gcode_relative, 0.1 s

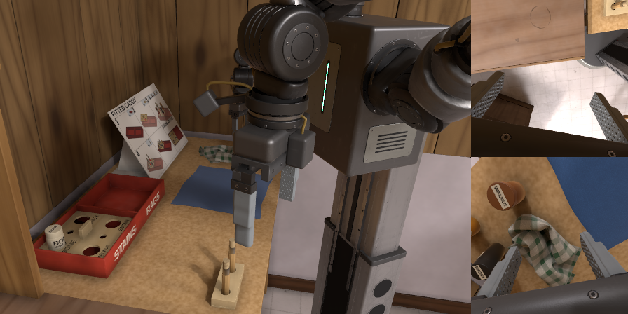R 0 -603 150, 0 0 -100, 84 54 0, 75. L 370 310 419, 0 0 -100, -81 -59 0, 110. Base. Camera 572 669 683, -36 -83 -42, -92 38 3

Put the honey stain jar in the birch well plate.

T1 G91 G1 X-24.5 Y-13.0 Z0.0 A0.1 B-0.1 C3.8 S75.1
